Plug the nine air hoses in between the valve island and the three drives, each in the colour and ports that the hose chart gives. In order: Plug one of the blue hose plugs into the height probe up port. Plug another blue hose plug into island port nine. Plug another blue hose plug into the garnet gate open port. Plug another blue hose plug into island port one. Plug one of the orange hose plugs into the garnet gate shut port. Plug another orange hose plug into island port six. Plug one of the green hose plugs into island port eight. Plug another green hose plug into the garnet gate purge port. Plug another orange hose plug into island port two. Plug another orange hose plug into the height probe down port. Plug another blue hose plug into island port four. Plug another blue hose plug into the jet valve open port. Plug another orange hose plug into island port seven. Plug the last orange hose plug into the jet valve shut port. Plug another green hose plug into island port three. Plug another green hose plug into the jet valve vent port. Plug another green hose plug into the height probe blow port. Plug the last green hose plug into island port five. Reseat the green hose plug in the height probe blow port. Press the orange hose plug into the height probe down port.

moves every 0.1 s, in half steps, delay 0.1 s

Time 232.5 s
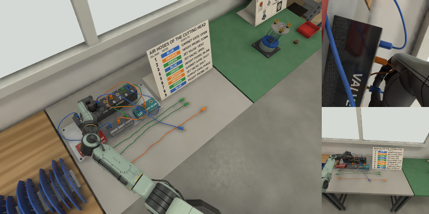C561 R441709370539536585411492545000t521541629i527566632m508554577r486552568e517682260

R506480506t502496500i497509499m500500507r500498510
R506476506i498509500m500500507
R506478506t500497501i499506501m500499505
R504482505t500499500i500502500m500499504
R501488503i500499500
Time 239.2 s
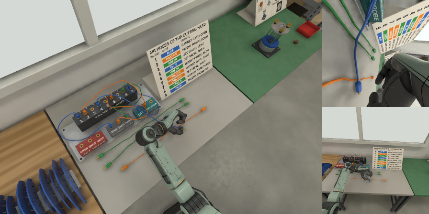C561 R549727350583556495512492599011t522535629i523578631m507553590r487548579e551706254

R497520501
hold
R500500500
hold
R501504498
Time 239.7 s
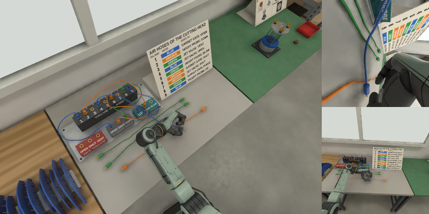C561 R549731350583556495512492599011t522535629i523578631m507553590r487548579e552706254

R503516499502502501500t500503499i500497498m500500499
R504526498t500501500i500498500
R504526498t500503499i500497499r500500499
R501520498t501505498i501495498m500500496r500500497
Rt500499500i500501500m500500499r500500499
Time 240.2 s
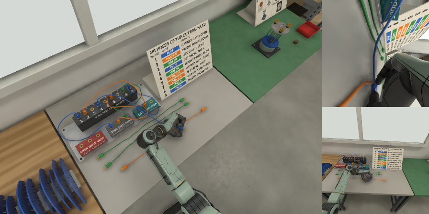C561 R549736349583556494513492599008t522537628i524576630m508553589r487548579e552707253

R500506500i500500501m500500502r500500501
R500506500498500499500t500497502m500500503
Rt500497502
Rt500498502i500501501r500500501
Rt500500501i500498500
Rt501504501i501495500
hold
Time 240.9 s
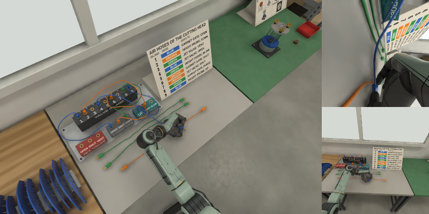C561 R549736349583556494513491599008t521537628i523576630m508552589r487548580e552707253

Ri500499500
R501508498t501502500
Rt500502500
Rt500502500
Rt501503500
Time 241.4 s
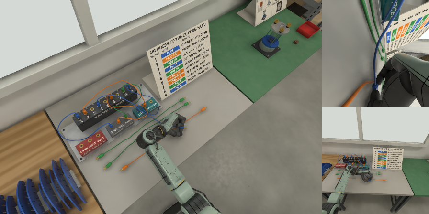C561 R549736349583556494513491599004t522541629i523576631m508553589r487548580e552707253

Rt501503500
Rt501503500
Rt501503500
hold
Rt501500499i501498499
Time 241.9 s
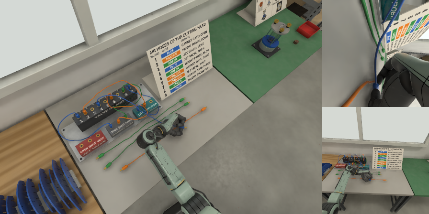C561 R549736349583556494513491599001t522544629i524576631m508553589r487548580e552707253

Rt501502498i501495498m500500497r500500497
Rt501505496i501492497m500500496r500500496
hold
R499508497m500500496r500500496
R499508497t501504498m500500496
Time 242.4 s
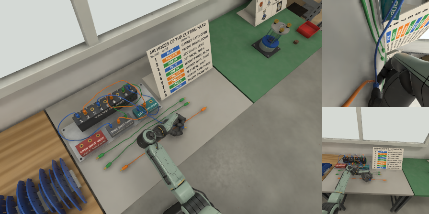C561 R550736350583556494513491599000t522546627i524575630m508553586r487548576e552707253

Rr500500497
Rm500500496r500501497
Rr500501497
Rm500500496r500501497
Rm500500497r500501497
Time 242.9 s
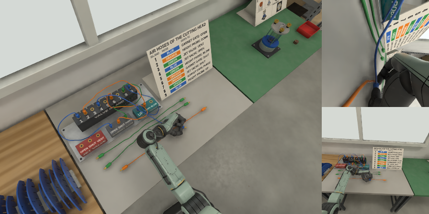C561 R550736350583556494513491599000t522546627i524575630m508553580r487549571e552707253

R499506497m500501497
Rr500501498
Rr500502499
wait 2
R501502498
R501496498m500500499
R501488498
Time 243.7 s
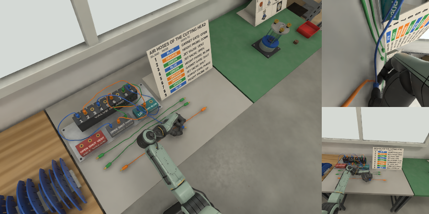C561 R550736350583556494513491599000t522546627i524574630m508554576r486552568e552707253

R501478498i501495498
R500468500t500502499i500497499
R499464502t500501500i500498500m500500501r500499500
R499476502m500500502r500499501
Ri500498499r500499502
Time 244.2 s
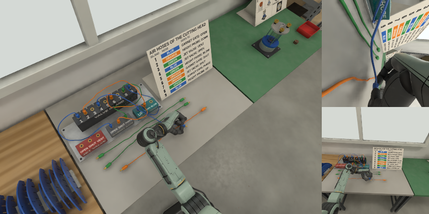C561 R550729349583556494513492599000t522544628i524573630m508554576r486552568e552706254

Rt501502499m500500502
hold
R501502498
R503510495500502500500
R507520490500506500500
